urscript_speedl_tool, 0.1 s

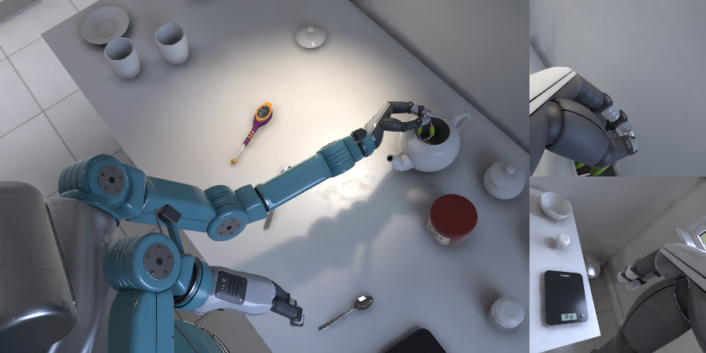R -102 817 227, 0 100 0, 99 0 -15, 96, tips 15 -12 123, 21 106 124, 4 106 125. L 238 1136 735, 100 -2 -8, -8 -13 -99, 0, tips 16 -39 124, 22 -55 125, 4 -53 124. Camera 2059, -9 88 47, 99 11 0

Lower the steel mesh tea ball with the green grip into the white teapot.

speedl(in_tool([0.000, 0.000, 0.000, 0.00, 0.00, 0.00]), a=5) # right
rq_move(0) # right
set_thumb([0.000, 0.000, 0.000]) # right
set_index([0.000, 0.000, 0.000]) # right
set_middle([0.000, 0.000, 0.000]) # right
speedl(in_tool([0.000, 0.000, 0.000, 0.00, 0.00, 0.00]), a=5) # left
rq_move(255) # left
set_thumb([-0.010, 0.070, 0.020]) # left
set_index([0.010, -0.060, 0.020]) # left
set_middle([0.000, -0.030, 0.010]) # left
